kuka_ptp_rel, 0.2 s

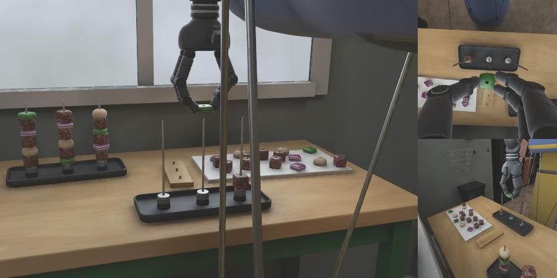R joints 91 23 -111 110 -71 -6 92, 652 -25 237, 1 0 -100, 11 99 0, 29, tips 0 -27 176, 15 25 178, -15 25 178. Torso joints 941. Camera -246 346 414, 89 -38 -26, -39 -92 2

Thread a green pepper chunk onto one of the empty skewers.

PTP_REL {A1 -0.09, A2 -0.52, A3 0.28, A4 -0.21, A5 -0.22, A6 0.41, A7 0.37}
GRIP(14.7)
